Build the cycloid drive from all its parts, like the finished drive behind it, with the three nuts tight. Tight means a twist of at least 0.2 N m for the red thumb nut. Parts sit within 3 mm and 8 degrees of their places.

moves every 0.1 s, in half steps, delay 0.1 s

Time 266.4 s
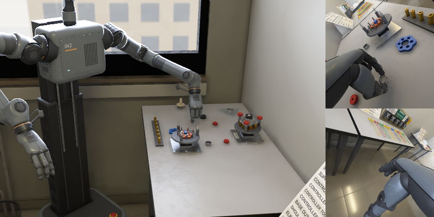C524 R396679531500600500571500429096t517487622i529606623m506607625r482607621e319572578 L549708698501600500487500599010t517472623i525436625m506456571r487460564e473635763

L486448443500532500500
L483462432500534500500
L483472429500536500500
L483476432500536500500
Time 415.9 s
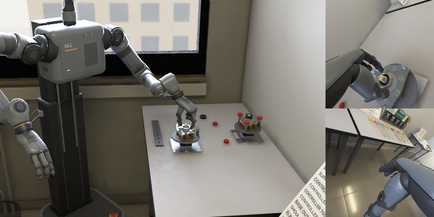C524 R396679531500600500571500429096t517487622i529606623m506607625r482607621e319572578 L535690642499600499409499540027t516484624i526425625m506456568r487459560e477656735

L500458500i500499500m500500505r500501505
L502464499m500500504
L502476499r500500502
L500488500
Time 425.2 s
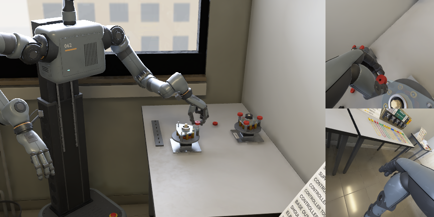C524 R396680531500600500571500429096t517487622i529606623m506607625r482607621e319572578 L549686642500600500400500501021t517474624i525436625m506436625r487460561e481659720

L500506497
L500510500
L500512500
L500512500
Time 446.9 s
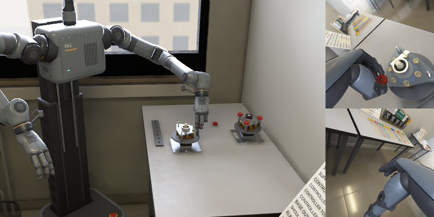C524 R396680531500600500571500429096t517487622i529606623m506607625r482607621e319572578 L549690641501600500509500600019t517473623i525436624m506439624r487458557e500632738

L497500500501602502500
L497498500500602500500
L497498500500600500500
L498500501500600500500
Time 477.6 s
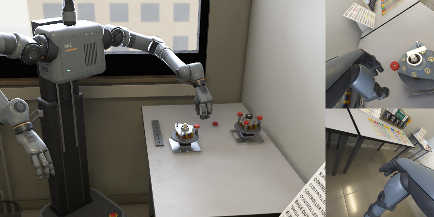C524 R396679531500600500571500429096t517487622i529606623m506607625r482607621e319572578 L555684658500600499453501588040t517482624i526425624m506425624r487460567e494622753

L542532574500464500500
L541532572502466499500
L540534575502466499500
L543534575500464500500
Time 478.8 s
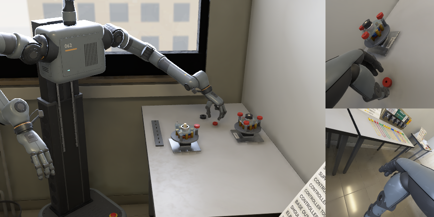C524 R396679531500600500571500429096t517487622i529606623m506607625r482607621e319572578 L578706700500600499410500543040t517482624i526425624m506425624r487460567e483633757

hold
hold
L500500500
L502502499
hold
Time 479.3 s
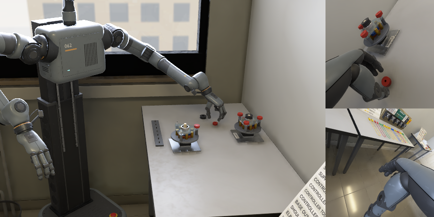C524 R396679531500600500571500429096t517487622i529606623m506607625r482607621e319572578 L578707700500600499410500543040t517482624i526425624m506425624r487460567e483634757

hold
hold
L504508499t500497499
L506518498t500494499i500501500m500502500r500500498
L508524497500498500500t500498500i500499500m500500501r500499500
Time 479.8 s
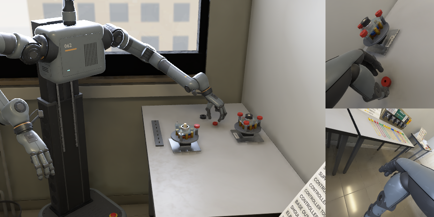C524 R396679531500600500571500429096t517487622i529606623m506607625r482607621e319572578 L579709700500600499410500543038t517480623i526425624m506425624r487460567e483634756

L506528498t500497500i500501500m500501500r500500499
L503524498t500502501m500501500r500500501
L500518500
L498510501
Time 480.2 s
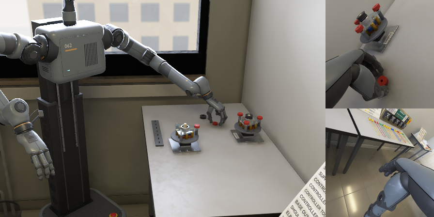C524 R396680531500600500571500429096t517487622i529606623m506607625r482607621e319572578 L580714699500600499409500542036t517478624i526426624m506426624r487460566e484637753

Lt500501500
L500500500
Lt500496500i500501501m500503500
Lt500494500i500503501m500505500
Li500504500m500505500
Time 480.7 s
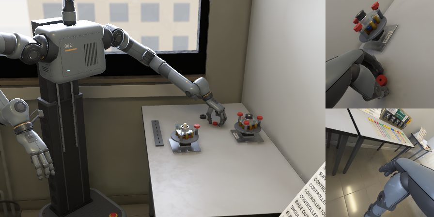C524 R396679531500600500571500429096t517487622i529606623m506607625r482607621e319572578 L580715700500600499409500542036t517479624i526427625m506427624r487460566e484638752

Lt500495500i499506500m500505500
Lt500496500i499506500m500505500
Lt500496500i499506500m500505500
Lt500500499i499507500m500502500
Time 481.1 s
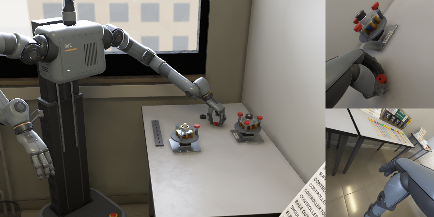C524 R396679531500600500571500429096t517487622i529606623m506607625r482607621e319572578 L580715700500600499409500542023t517473624i525433625m506434625r487460566e484638752

Lt500496499i500502499m500501499
Lt500493498r500500497
Lt501494499
Lr500500497
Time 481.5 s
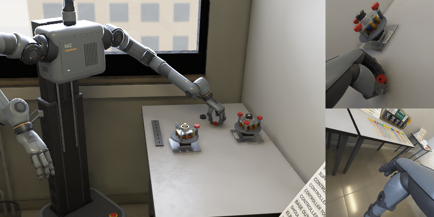C524 R396680531500600500571500429096t517487622i529606623m506607625r482607621e319572578 L580715700500600499409500542021t517472624i525434625m506435624r487460566e484638752

Li500503499r500499498
Lr500499498
L500498500
L500492500
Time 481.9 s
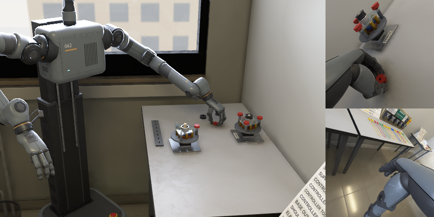C524 R396679531500600500571500429096t517487622i529606623m506607625r482607621e319572578 L580715700500600499409500542021t517472623i525434625m506434624r487459562e484638752

L500484500
L500474500
L496462498
L479446483500498500500
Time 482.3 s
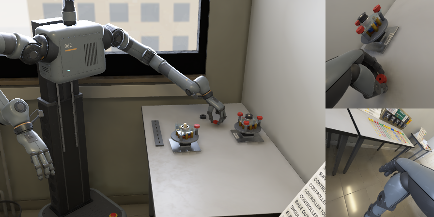C524 R396679531500600500571500429096t517487622i529606623m506607625r482607621e319572578 L580712700500600499409500542021t517472623i525434624m506434624r487459562e484637754

L460436468500494500500
L439444454500492500500e478492524
L425456442500490500500
L420464435501488502500t500496499m500502500r500500499
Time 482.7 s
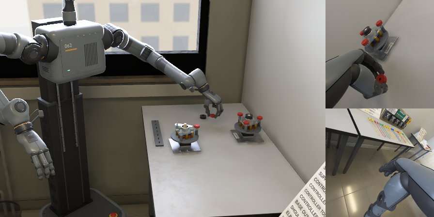C524 R396679531500600500571500429096t517487622i529606623m506607625r482607621e319572578 L572700693501600499408501539021t517472623i525434624m506434624r487459562e480634759

L420466435500488503500
L420468435498490501500
L420468435500488500500m500502499
L420468435501488502500e500522480
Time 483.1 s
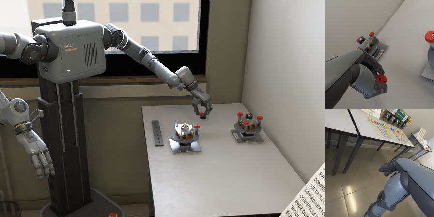C524 R396680531500600500571500429096t517487622i529606623m506607625r482607621e319572578 L555692679501600499405501530021t517472623i525434624m506435625r487459561e475638759

L422468434501490502500e506522475
L422470434501490502500e510526470
L422474434500490503500e511532461
L424482437498492501500e510532457
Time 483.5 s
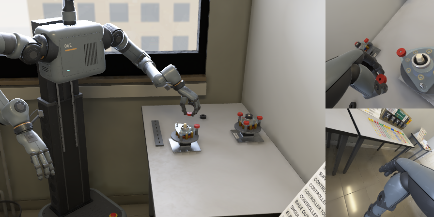C524 R396680531500600500571500429096t517487622i529606623m506607625r482607621e319572578 L538685665501600500402501522021t517472623i525434624m506435624r487459561e476644754

L432494444500494500500
L453510463501496502500
L475520481
L492516493
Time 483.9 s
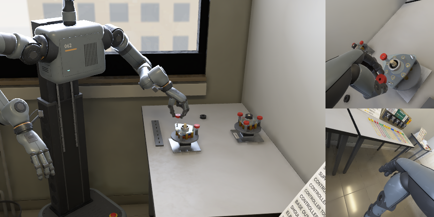C524 R396680531500600500571500429096t517487622i529606623m506607625r482607621e319572578 L525684654500600500401500517021t517472623i525434624m506435624r487459561e477650745

L499506498
hold
hold
hold
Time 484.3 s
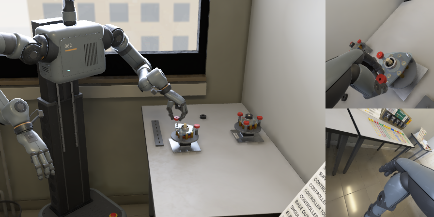C524 R396679531500600500571500429096t517487622i529606623m506607625r482607621e320572578 L524686653500600500401500517021t517472623i525434624m506435624r487459561e477651745

L502500499505500496500
L503502498508500494500
L502506496
L500508497
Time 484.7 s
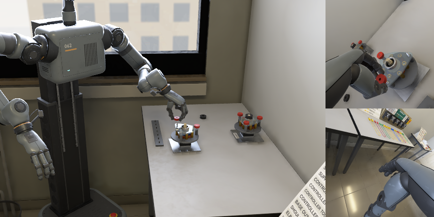C524 R396679531500600500571500429096t517487622i529606623m506607625r482607621e320572578 L524686652502600503401502517021t517472623i525434624m506435624r487459561e478651743

L500510500
L500510500
L500510500
L500510500
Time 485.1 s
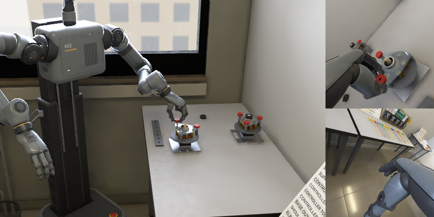C524 R396679531500600500571500429096t517487622i529606623m506607625r482607621e320572578 L524688652502600503401502517021t517472623i525434624m506435624r487459561e478651743

L498512501
L498512501
hold
L499502498
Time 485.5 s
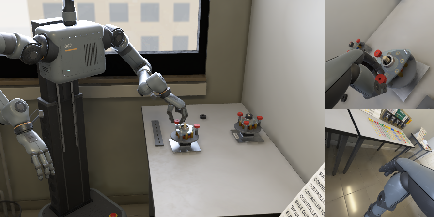C524 R396680531500600500571500429096t517487622i529606623m506607625r482607621e320572578 L524690652502600503401502517021t517472623i525434624m506434624r487459561e477652743

hold
hold
L498500501500522500500t501495499m500504498
L498500501500550500500t501491498i500506499m500506498r500500499e512454549
L500500503500574500500t502488497i499507498m500507497r500499498
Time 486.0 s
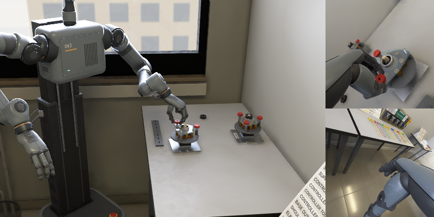C524 R396680531500600500571500429096t517487622i529606623m506607625r482607621e320572578 L524690652502600503403502522021t517471623i525434624m506434624r487459561e477651745

L498500504500590500500r500499497
L498500504498598501500e541384557
L498500504498598501500r500499498
L500500503498588501500
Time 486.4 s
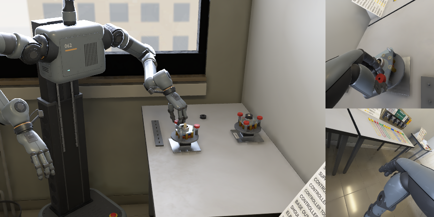C524 R396679531500600500571500429096t517487622i529606623m506607625r482607621e319572578 L524691653504600502434501575019t517470623i525434624m506435624r487458558e484632757

L498500501498576501500
L500500503500570500500
L502500503500564500500
L502500503500560500500
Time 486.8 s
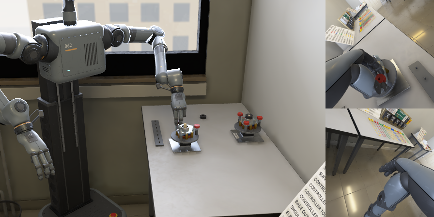C524 R396679531500600500571500429096t517487622i529606623m506607625r482607621e319572578 L524691653505600499489502599019t517470623i525434624m506435624r486457557e496607755

L502498503500560500500e517506477
L502500503501572502500
L501500502501588502500t499489497
L501498502501596502500
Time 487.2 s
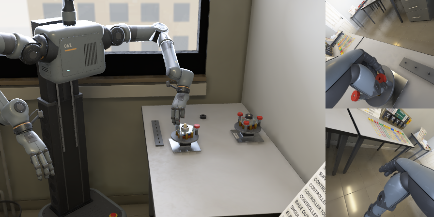C524 R396680531500600500571500429096t517487622i529606623m506607625r482607621e319572578 L525691653504600497536501593019t518470623i525434624m506435624r486457557e501606750

L503498500501600502500
L502500499501602502500
L502498499500602500500
L502498499502600499500
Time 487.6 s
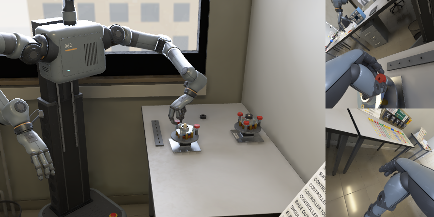C524 R396680531500600500571500429096t517487622i529606623m506607625r482607621e319572577 L525691653501600495589502546019t517470623i525434624m506434624r486457557e506618737

L502500499502600499500
L502498499502590499500e516508432
L502498499502572499500t501491498i500506499
L502498499502544499500t501496499i500503500m500503499
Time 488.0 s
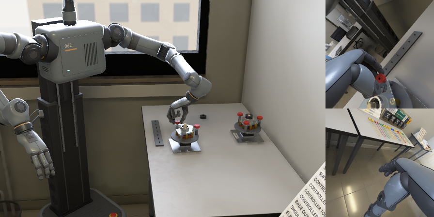C524 R396680531500600500571500429096t517487622i529606623m506607625r482607621e319572578 L525691653497600495597501477019t516470623i525434624m506434624r486457557e510623721

Lt499500500i500499500m500499500
L501500502502492499500t499501500m500499500
L500500503502472499500t499502500i500499500m500498500
L498500501502442499500t500502500i500498500m500498500
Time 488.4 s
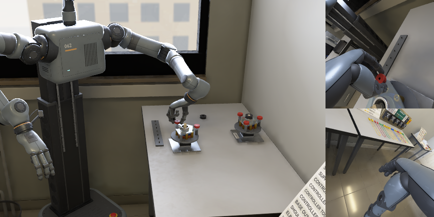C524 R396679531500600500571500429096t517487622i529606623m506607625r482607621e320572578 L525690653497600496592501461022t516471623i525432625m506433624r486457557e511623717

L497500502500412500500t500504500i500496500m500497500
L498498504500394500500t501505500i500495500m500497500r500502504e484478581
L498498504500390500500t501505500i500497500r500503506
L497498502500388500500i500499500r500502507
